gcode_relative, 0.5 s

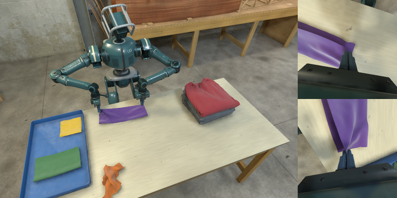R 366 -271 861, 24 -1 -97, 97 -3 24, 2. L 390 79 860, 5 -6 -100, -6 100 -6, 2. Base. Camera 1403 -185 1938, -68 22 -70, 30 95 0

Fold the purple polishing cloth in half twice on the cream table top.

T1 G91 G1 X9.9 Y0.5 Z21.6 A0.0 B0.0 C0.0 S4.0
T2 G91 G1 X11.7 Y5.6 Z22.5 A-1.3 B-4.3 C-2.2 S1.3
